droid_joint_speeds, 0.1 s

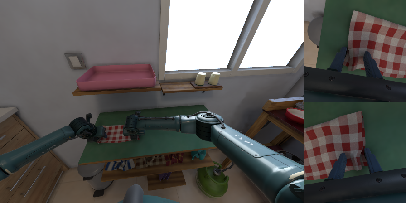R joints 69 7 -93 77 45 -73 83, 532 31 16, 43 1 -90, -7 -100 -4, 43. L joints 51 47 -68 94 -131 65 -135, 544 235 16, 42 -6 -91, -5 -100 5, 41. Torso joints 401. Base. Head -8 35. Camera 115 -13 547, 81 -11 -57, -14 -99 0

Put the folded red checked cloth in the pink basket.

[0.00, -0.14, -0.01, -0.15, 0.00, -0.04, -0.03, 0.70, 0.01, -0.06, -0.01, -0.02, 0.02, 0.01, 0.01, 0.72, 0.000, 0.000, 0.000, 0.00, 0.00, 0.00]
